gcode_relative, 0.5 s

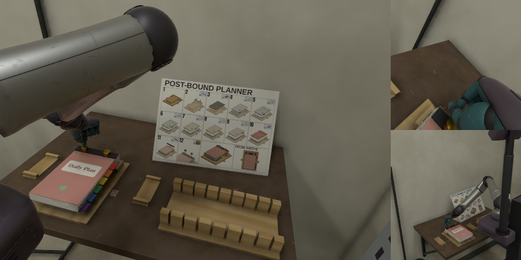R 562 109 81, 8 2 -100, 98 20 8, 0, tips 27 58 115, 17 50 123, 7 45 63, -10 43 56, -22 42 51. Base. Camera -59 -326 592, 84 9 -53, 15 -99 7

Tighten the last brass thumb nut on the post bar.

G91 G1 X0.0 Y0.0 Z0.0 A0.0 B0.0 C0.0 S18.2
M100 (thumb) -3.2 -46.1 15.5
M100 (index) -7.5 49.2 19.4
M100 (middle) -1.1 -1.1 9.4
M100 (ring) 0.2 -2.8 7.3
M100 (little) 0.6 -2.2 6.7
